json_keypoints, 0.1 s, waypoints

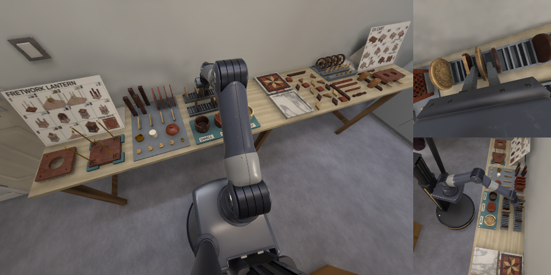R 779 10 886, 52 6 -85, 12 -99 0, 24. Base. Head -12 57. Camera 10 139 1486, 53 -11 -84, -20 -98 0
{"arm": {"points": [716.6, 2.2, 988.6, 776.5, 31.5, 886.4, 781.9, -12.1, 886.5]}, "base": [0.0, 0.0, 0.000], "head": [-0.202, 1.001]}

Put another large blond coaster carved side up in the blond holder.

{"arm": {"points": [718.5, 1.7, 986.5, 778.5, 31.1, 884.4, 783.8, -12.5, 884.5]}, "base": [-0.2, 0.1, 0.000], "head": [-0.209, 0.999]}
